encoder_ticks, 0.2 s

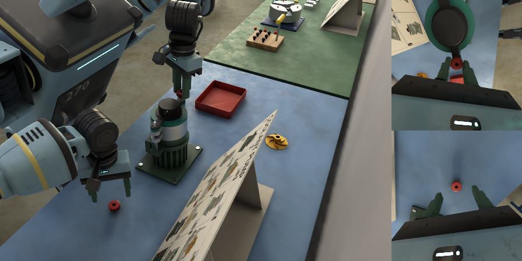R joints 114 62 -85 133 -93 91 120, 382 -249 60, 1 1 -100, -75 -66 -1, 70. L joints 162 18 -113 108 128 -73 142, 413 43 207, -2 -1 -100, -91 40 1, 29. Torso joints 367. Base. Camera 793 -614 707, -34 68 -65, 88 47 3
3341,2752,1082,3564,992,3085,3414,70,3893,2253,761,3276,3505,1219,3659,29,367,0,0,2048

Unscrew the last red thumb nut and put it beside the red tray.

3359,2741,1093,3564,1016,3100,3424,70,3883,2264,792,3266,3498,1183,3662,0,367,0,0,2048
